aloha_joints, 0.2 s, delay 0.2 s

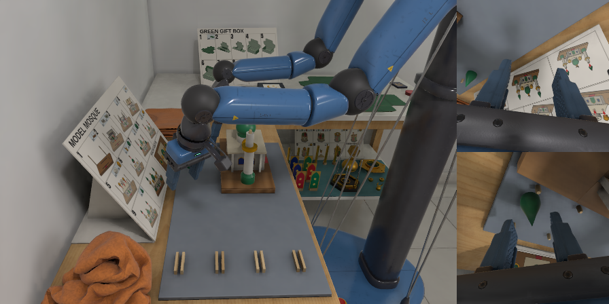R joints -11 16 73 10 -71 -30, 578 -78 53, 26 22 -94, -64 77 0, 44. L joints 12 26 70 18 -86 -61, 628 259 125, 22 -26 -94, 76 64 0, 54. Torso joints 785. Base. Camera 556 904 574, -4 -86 -51, -100 4 2
[0.201, 0.446, 1.230, 0.308, -1.509, -1.065, 0.58, -0.199, 0.272, 1.269, 0.173, -1.239, -0.528, 0.47, 0.785, 0.000, 0.000, 0.000]

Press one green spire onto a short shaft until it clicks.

[0.201, 0.446, 1.232, 0.308, -1.509, -1.065, 0.58, -0.198, 0.280, 1.176, 0.180, -1.147, -0.548, 0.05, 0.785, 0.000, 0.000, 0.000]
